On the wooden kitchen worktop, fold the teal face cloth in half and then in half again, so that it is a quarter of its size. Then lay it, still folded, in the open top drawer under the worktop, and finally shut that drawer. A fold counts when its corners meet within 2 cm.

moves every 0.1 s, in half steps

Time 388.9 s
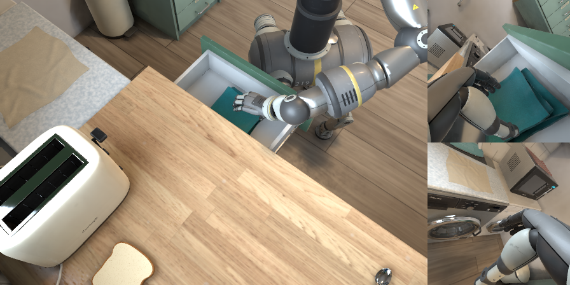C564 R460645485500600500400500492081t513490603i518589604m503589605r489590602l476588586e489602567 L520716381486598516577521440063t512498605i518422605m504422605r490421602l478424591e610652384

L526490488498506509500t500496500i500505500m500505500r500505500l499502500e521498510
L521492491499504507500t500499500i500501500m499500500r500505500
L511496496500502503500t500494500i500503500m500501500
Lt500499500i500501500m500501500r500501500
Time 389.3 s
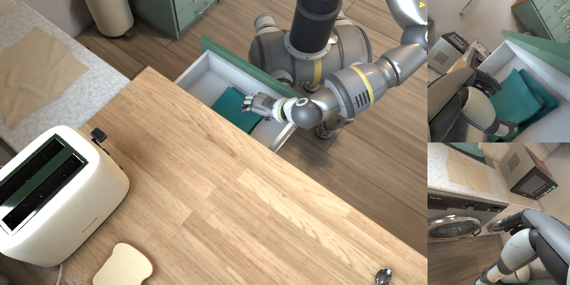C564 R460645485500600500400499492081t513490603i518589604m503589605r489590602l476588586e489601567 L524714379481597516574525437056t512494605i518426605m503425605r490427602l477429593e614652386

Lt500497500r500501500
Lt501492500i500505500m500504500
L499500502t500501500i500501500m500502500
L491502511500500497500t500502500
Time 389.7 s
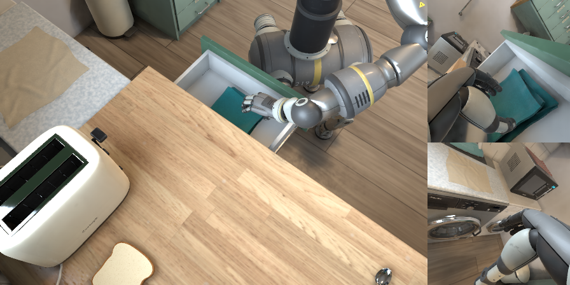C564 R460645485500600500400499492081t513490603i518589604m503589605r489590602l476588586e489601567 L524714379481597516574524437047t513489605i518430605m504428605r490427602l477429593e614652386

L482504521498500493500i500499500
L477502528496500492500l500499499
L476502529496500492500r500501500l499497499
L474504528498500493500m500501500
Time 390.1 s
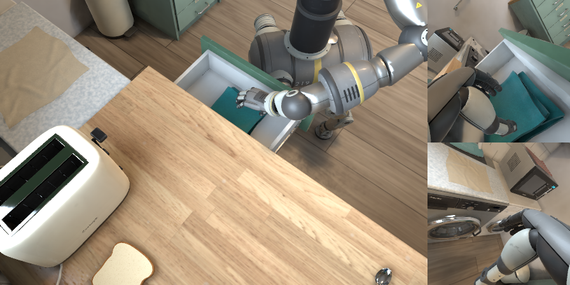C564 R460645485499600500400499492081t513490603i518589604m503589605r489590602l476588586e489601567 L519715384487598514575519437052t513493605i518429605m504428605r490428602l478430593e611650383

L474504528499500492500t500499500i500501500r500501500
L473504529498502490500t500496500i500502500l499498499
L471504531498502490500t500499500i500501500m500501500r500501500l499497499
L471504531499500492500l499498499e464482480
